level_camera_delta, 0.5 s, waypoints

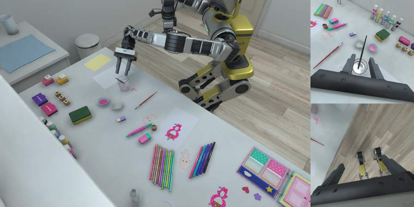R 59 642 1034, 0 100 0, -3 0 100, 110. L -181 714 834, -24 64 -73, -95 0 31, 40. Camera 837, -1 76 65, 100 1 0

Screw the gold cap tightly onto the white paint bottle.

R500500500 L565497452529471504500
